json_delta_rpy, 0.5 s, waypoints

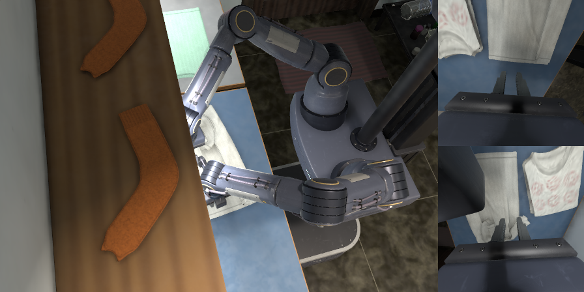R 558 -84 189, 0 1 -100, 99 13 0, 24. L 499 76 153, -8 -1 -100, -99 -14 9, 22. Base. Camera 692 484 1450, -18 -41 -90, -96 27 7

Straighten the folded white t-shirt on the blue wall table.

{"right": {"position": {"x": 18.1, "y": -46.6, "z": -30.0}, "rotation": {"roll": -0.1, "pitch": -1.6, "yaw": -13.8}, "grip": 0.39}, "left": {"position": {"x": 25.4, "y": -1.9, "z": -30.0}, "rotation": {"roll": -0.4, "pitch": 0.5, "yaw": -0.1}, "grip": 0.34}, "base": {"forward": 0.3, "left": -0.4, "turn_left": 0.0}}
